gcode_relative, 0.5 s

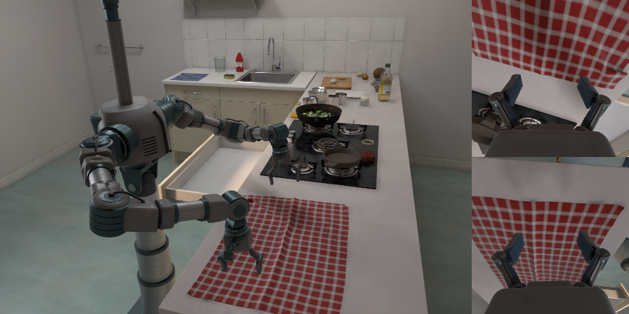R 509 -286 1015, 7 -1 -100, -99 -11 -7, 92. L 506 272 1015, 15 -5 -99, -96 -25 -14, 95. Base. Camera 823 -1124 1792, -32 85 -42, 94 34 -4

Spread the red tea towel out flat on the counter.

T1 G91 G1 X40.4 Y7.8 Z-3.6 A0.7 B4.2 C-6.2 S96.0
T2 G91 G1 X41.2 Y-17.2 Z-3.7 A2.4 B7.9 C-12.4 S95.1
